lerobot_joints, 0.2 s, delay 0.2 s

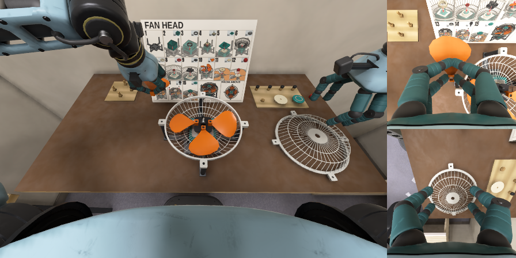R joints 123 84 -90 120 -70 115 -139, 345 -350 195, 0 0 -100, 100 -1 0, 65, tips 18 -41 131, 19 41 131, -19 41 131, -19 -42 131. L joints 128 45 -102 123 -85 82 -15, 447 125 185, 44 0 -90, -1 -100 -1, 0, tips 18 5 127, 19 -4 127, -19 -11 130, -19 11 130. Torso joints 577. Base. Head 0 57. Camera 122 -1 444, 54 0 -84, 0 -100 0
{"right_j1.pos": 122.6, "right_j2.pos": 83.6, "right_j3.pos": -90.4, "right_j4.pos": 119.6, "right_j5.pos": -69.8, "right_j6.pos": 115.3, "right_j7.pos": -139.2, "right_grip.pos": 58, "right_thumb_x.pos": 18.3, "right_thumb_y.pos": -40.7, "right_thumb_z.pos": 131.1, "right_index_x.pos": 18.6, "right_index_y.pos": 40.7, "right_index_z.pos": 131.0, "right_middle_x.pos": -18.6, "right_middle_y.pos": 41.5, "right_middle_z.pos": 130.9, "right_ring_x.pos": -18.6, "right_ring_y.pos": -41.7, "right_ring_z.pos": 130.7, "left_j1.pos": 128.3, "left_j2.pos": 45.3, "left_j3.pos": -102.3, "left_j4.pos": 122.5, "left_j5.pos": -84.8, "left_j6.pos": 82.4, "left_j7.pos": -14.8, "left_grip.pos": 0, "left_thumb_x.pos": 18.3, "left_thumb_y.pos": 5.5, "left_thumb_z.pos": 127.3, "left_index_x.pos": 18.6, "left_index_y.pos": -3.7, "left_index_z.pos": 127.1, "left_middle_x.pos": -18.6, "left_middle_y.pos": -11.3, "left_middle_z.pos": 130.2, "left_ring_x.pos": -18.6, "left_ring_y.pos": 10.6, "left_ring_z.pos": 129.7, "t1.pos": 577.2, "forward.pos": 0.0, "left.pos": 0.0, "turn_left.pos": 0.0, "pan.pos": 0.1, "tilt.pos": 57.3}

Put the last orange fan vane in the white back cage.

{"right_j1.pos": 122.6, "right_j2.pos": 83.7, "right_j3.pos": -90.5, "right_j4.pos": 119.7, "right_j5.pos": -69.8, "right_j6.pos": 115.2, "right_j7.pos": -139.2, "right_grip.pos": 58, "right_thumb_x.pos": 18.3, "right_thumb_y.pos": -40.8, "right_thumb_z.pos": 131.1, "right_index_x.pos": 18.6, "right_index_y.pos": 41.0, "right_index_z.pos": 131.0, "right_middle_x.pos": -18.6, "right_middle_y.pos": 41.2, "right_middle_z.pos": 130.9, "right_ring_x.pos": -18.6, "right_ring_y.pos": -41.3, "right_ring_z.pos": 130.7, "left_j1.pos": 130.3, "left_j2.pos": 26.1, "left_j3.pos": -96.6, "left_j4.pos": 120.2, "left_j5.pos": -78.9, "left_j6.pos": 83.2, "left_j7.pos": 1.8, "left_grip.pos": 0, "left_thumb_x.pos": 18.4, "left_thumb_y.pos": -17.3, "left_thumb_z.pos": 111.6, "left_index_x.pos": 18.6, "left_index_y.pos": 29.4, "left_index_z.pos": 97.8, "left_middle_x.pos": -18.6, "left_middle_y.pos": 31.3, "left_middle_z.pos": 94.3, "left_ring_x.pos": -18.6, "left_ring_y.pos": -30.0, "left_ring_z.pos": 94.9, "t1.pos": 577.9, "forward.pos": 0.0, "left.pos": 0.0, "turn_left.pos": 0.0, "pan.pos": 0.0, "tilt.pos": 57.3}
